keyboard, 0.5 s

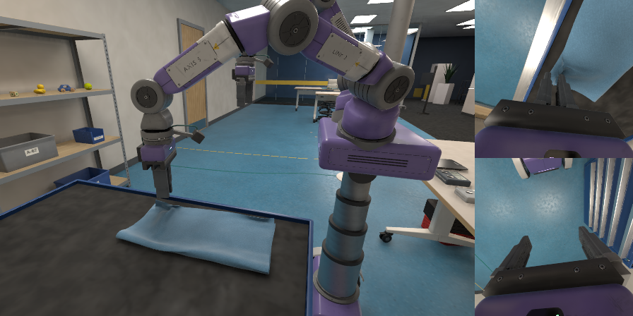R 29 107 889, 0 100 0, -30 0 -96, 94. L -175 271 504, 0 100 0, -1 0 -100, 14. Camera 1277, 0 35 94, 100 0 0

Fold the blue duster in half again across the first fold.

L> a7 r20 s13 q19 z16
